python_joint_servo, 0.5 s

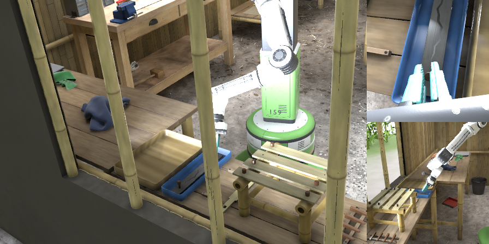R joints -33 57 123 98 -11 -69 82, 746 -138 53, 59 1 -81, 1 -100 -1, 14. Torso joints 581. Camera 2348 442 1190, -79 -35 -50, -34 93 -11
arm.servo_j([-0.579, 1.001, 2.144, 1.704, -0.191, -1.197, 1.432])
arm.gripper.move(0.014)
torso.move(0.581)

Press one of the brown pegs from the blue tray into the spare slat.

arm.servo_j([-0.589, 1.033, 2.131, 1.763, -0.219, -1.232, 1.438])
arm.gripper.move(0.000)
